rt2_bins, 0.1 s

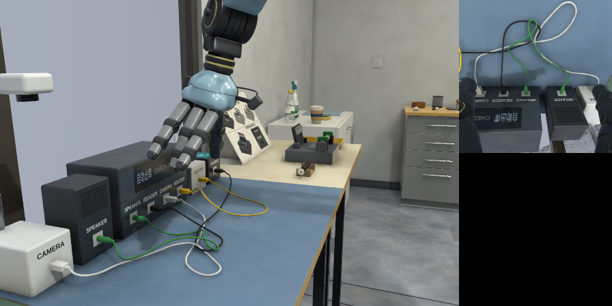R 755 -110 205, 26 0 -97, 28 96 7, 152, tips 0 -92 176, 30 125 157, 0 90 178, -30 125 157. Camera 603 678 382, 11 -97 -21, -99 -11 -1

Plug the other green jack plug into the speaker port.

1 128 128 128 128 128 128 0 128 128 128 128 128 128 128 128 128 128 128 128
